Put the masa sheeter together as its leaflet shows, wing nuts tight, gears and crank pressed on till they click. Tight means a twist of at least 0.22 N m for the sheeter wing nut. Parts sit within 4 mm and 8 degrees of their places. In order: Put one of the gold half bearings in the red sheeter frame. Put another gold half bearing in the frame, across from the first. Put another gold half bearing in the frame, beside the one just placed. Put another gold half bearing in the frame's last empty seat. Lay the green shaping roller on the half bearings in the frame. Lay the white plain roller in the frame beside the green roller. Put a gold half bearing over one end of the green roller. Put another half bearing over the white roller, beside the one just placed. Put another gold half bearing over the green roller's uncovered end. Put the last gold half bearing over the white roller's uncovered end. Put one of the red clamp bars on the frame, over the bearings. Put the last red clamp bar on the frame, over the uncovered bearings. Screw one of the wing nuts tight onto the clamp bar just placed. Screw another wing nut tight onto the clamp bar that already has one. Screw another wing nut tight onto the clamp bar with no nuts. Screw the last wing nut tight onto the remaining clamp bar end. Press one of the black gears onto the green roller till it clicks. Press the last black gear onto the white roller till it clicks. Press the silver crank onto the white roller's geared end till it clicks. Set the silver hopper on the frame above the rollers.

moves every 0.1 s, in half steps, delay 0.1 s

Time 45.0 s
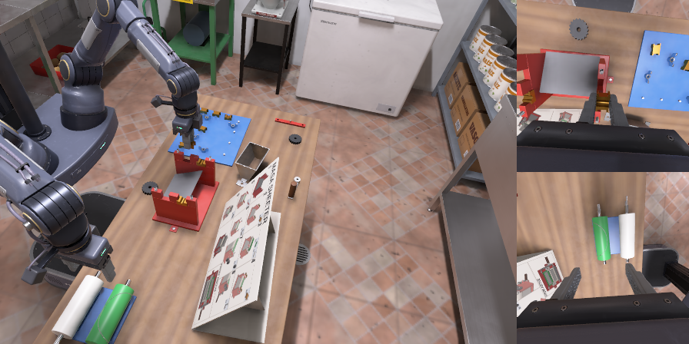C547 R427677334500600500403500526075e362607378 L461690448500600501524499597021e410605502

L476498430
L477500433
L477500431
L477500431
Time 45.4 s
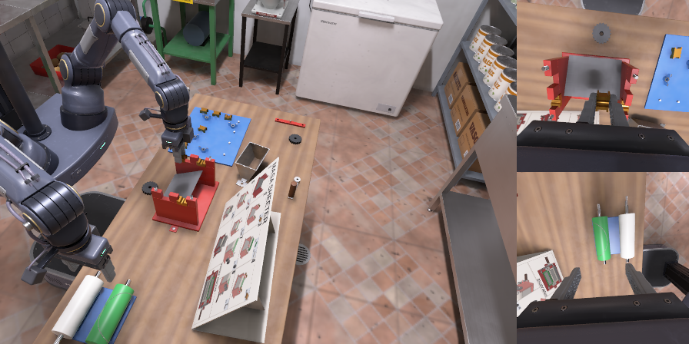C547 R427677334500600500403500526075e362607378 L457690432500600501524500597021e410609492

L477498431
L477500433
L480508440
L480516446
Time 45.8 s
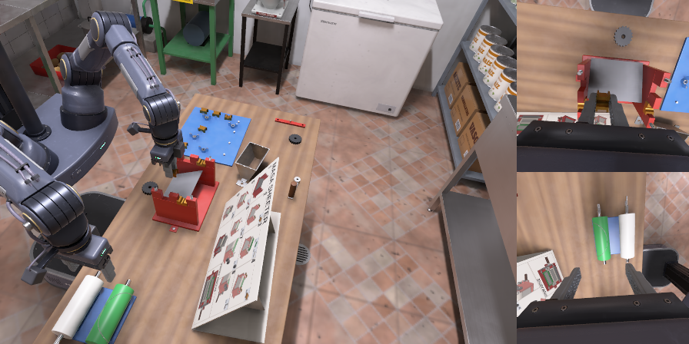C547 R427677334500600500403500526075e362607379 L452691417500600501524499597021e410615481

L486524457
L489528471
L492526482
L494520490
